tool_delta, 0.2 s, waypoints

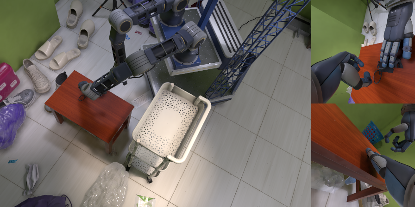R -101 1523 751, -18 97 -18, -77 -25 -59, 27, tips 46 87 62, 22 121 80, 4 132 81, -15 122 81. L -200 1421 695, -16 99 -7, 42 0 -91, 10, tips 14 -23 91, 14 -56 91, 5 -36 62, -8 -34 55. Camera 1842, 14 90 41, 99 -16 0

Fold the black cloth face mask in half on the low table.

R500498507501500500497t500500500i500499501m500495506r500499501 L500500500500500500501t500500500i500500500m500500500r500500500
